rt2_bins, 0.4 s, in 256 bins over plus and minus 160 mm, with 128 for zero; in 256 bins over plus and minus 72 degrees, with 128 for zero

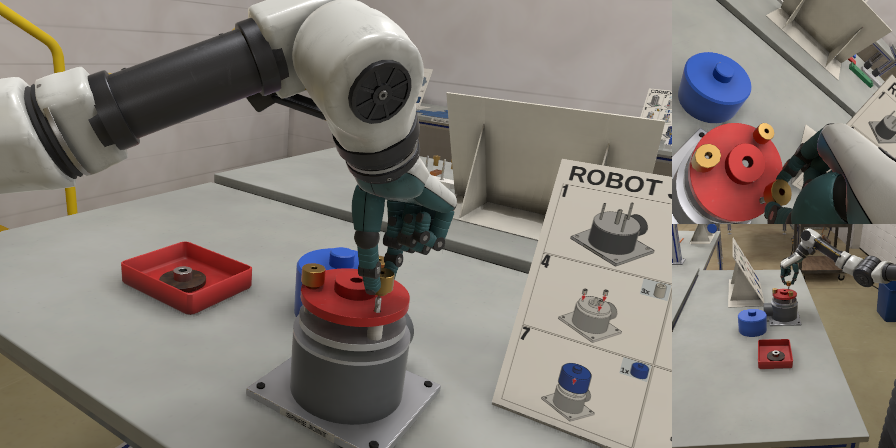R 501 -666 170, 0 0 -100, 100 6 0, 9, tips 15 29 124, 15 63 125, 7 45 62, -10 43 56, -22 42 51. Base. Camera 80 -902 387, 77 54 -33, 60 -80 8

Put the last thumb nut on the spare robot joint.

0 126 129 127 128 128 128 255 128 128 128 128 128 128 128 128 128 128 128 128 128 128 128 128 128 128
